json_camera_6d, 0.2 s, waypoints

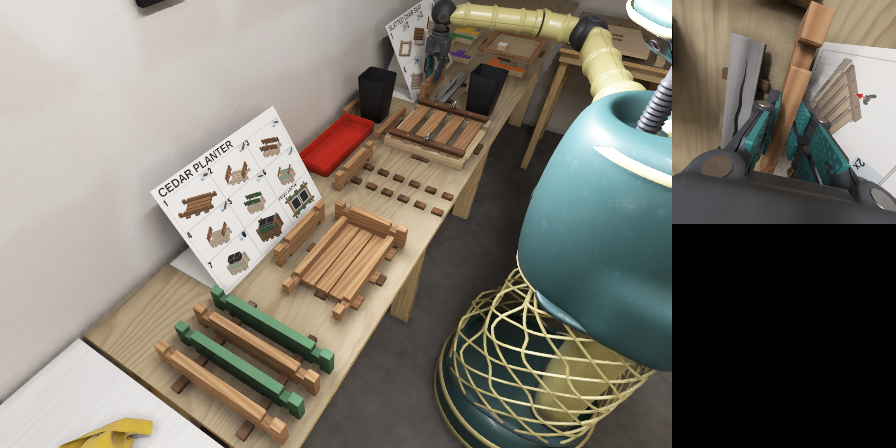R 380 -582 1673, 0 71 71, -85 -38 38, 18. Camera 854, 0 -71 -71
{"arm": {"position": [0.380, -0.582, 1.673], "rotation": [-0.532, 0.598, -0.599, -0.846, -0.377, 0.376], "gripper": 0.018}}

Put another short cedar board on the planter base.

{"arm": {"position": [0.378, -0.597, 1.628], "rotation": [-0.532, 0.599, -0.598, -0.847, -0.376, 0.376], "gripper": 0.000}}
